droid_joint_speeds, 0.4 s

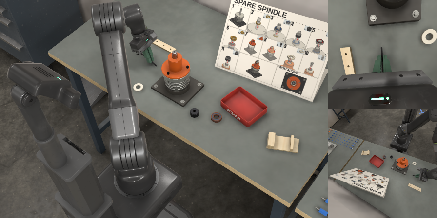R joints -46 48 74 -11 68 -39, 504 310 24, 0 -25 -97, -100 0 0, 5. Torso joints 421. Base. Camera -405 -671 1349, 43 45 -78, 64 -77 -9

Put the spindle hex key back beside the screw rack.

[0.00, -0.03, -0.02, 0.00, 0.05, -0.01, 1.00, 0.000, 0.000, 0.000, 0.000]
